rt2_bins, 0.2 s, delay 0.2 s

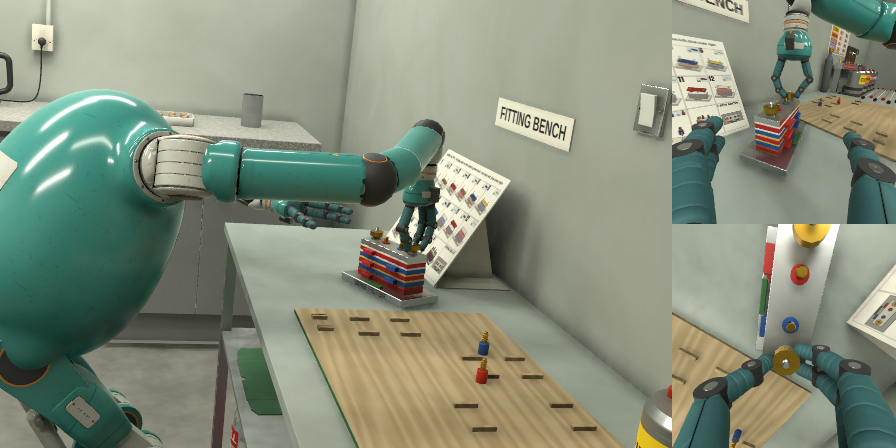R 635 -207 129, 0 0 -100, 96 28 0, 21, tips 0 -19 145, 12 19 146, -12 19 146. L 556 10 129, 42 -90 -9, -91 -42 0, 126, tips 0 75 145, 12 -74 147, -12 -74 147. Base. Camera -487 -1551 583, 55 80 -24, 84 -54 11

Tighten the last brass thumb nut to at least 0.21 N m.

0 128 129 128 128 128 45 242 128 128 128 128 128 128 128 128 128 128 128 128 128 128 128 0 128 128 128 128 128 128 128 128 128 128 128 128
